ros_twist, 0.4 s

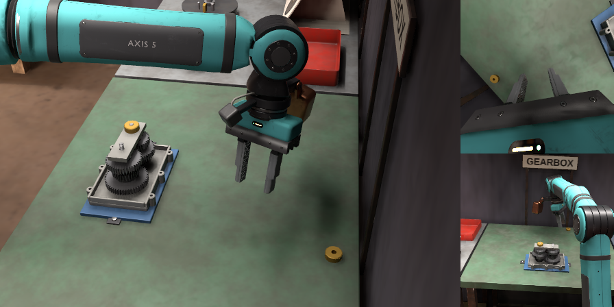R 735 -365 945, -22 -13 -97, -51 86 0, 44. Camera 379 -986 1563, 35 70 -62, 89 -46 -1

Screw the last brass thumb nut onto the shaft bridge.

twist: {linear: {x: 0.030, y: -0.051, z: -0.022}, angular: {x: -0.06, y: 0.05, z: 0.71}}
gripper: {position: 0.044}
